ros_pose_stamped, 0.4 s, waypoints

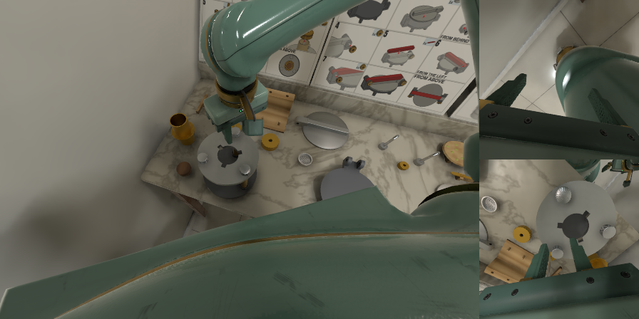R 362 -73 995, 0 0 -100, -29 96 0, 38. L 118 235 468, 0 0 -100, 0 -100 0, 110. Base. Head -15 64. Camera 127 -16 1351, 42 -11 -90, -26 -97 0
right_pose: {position: {x: 0.3618, y: -0.0729, z: 0.9946}, orientation: {x: -0.147, y: 0.989, z: 0.000, w: 0.001}}
right_gripper: {position: 0.0378}
left_pose: {position: {x: 0.1185, y: 0.2347, z: 0.4682}, orientation: {x: 1.000, y: 0.000, z: -0.001, w: 0.000}}
left_gripper: {position: 0.1100}
base: {forward: 0.0000, left: 0.0000, turn_left: 0.000}
head: {pan: -0.261, tilt: 1.116}

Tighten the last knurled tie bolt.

right_pose: {position: {x: 0.3900, y: -0.0732, z: 0.9757}, orientation: {x: -0.147, y: 0.989, z: 0.000, w: 0.001}}
base: {forward: 0.0002, left: -0.0001, turn_left: 0.000}
head: {pan: -0.261, tilt: 1.114}
